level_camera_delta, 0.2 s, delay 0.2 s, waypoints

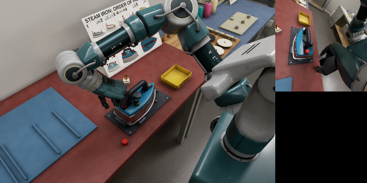R -75 538 453, 0 100 0, 96 0 27, 26, tips 15 18 124, 16 75 126, 7 43 74, -10 41 66, -21 39 59. Base. Camera 707, 0 72 69, 100 0 0

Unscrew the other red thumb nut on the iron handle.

R504498516500535499499t499500500m499500499r500500500l501500499 B500500500
